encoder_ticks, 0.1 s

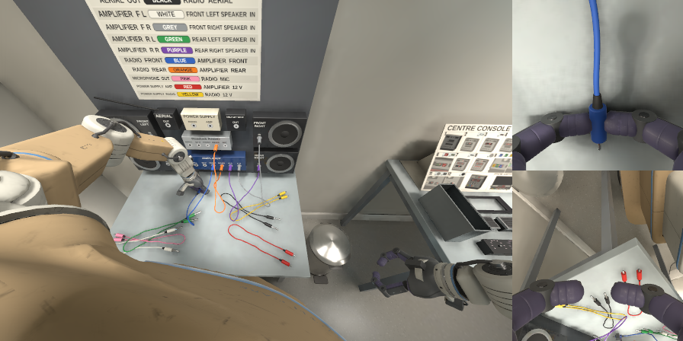R joints 73 59 -99 121 -48 -12 -22, 315 -217 171, 12 42 -90, -96 27 0, 20, tips 0 -19 130, 0 18 131. L joints 62 47 -113 60 -36 1 20, 380 473 -4, 11 0 -99, -3 100 0, 6, tips 0 12 128, 0 -11 128. Torso joints 588. Base. Head 26 50. Camera 85 34 713, 57 28 -77, 43 -90 0
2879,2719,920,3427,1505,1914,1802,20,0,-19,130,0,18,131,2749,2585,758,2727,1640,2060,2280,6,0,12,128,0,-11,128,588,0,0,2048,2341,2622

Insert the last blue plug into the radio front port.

2879,2719,920,3428,1505,1913,1802,20,0,-19,130,0,18,131,2765,2610,761,2766,1628,2045,2281,0,0,-1,120,0,10,116,588,0,0,2048,2341,2622
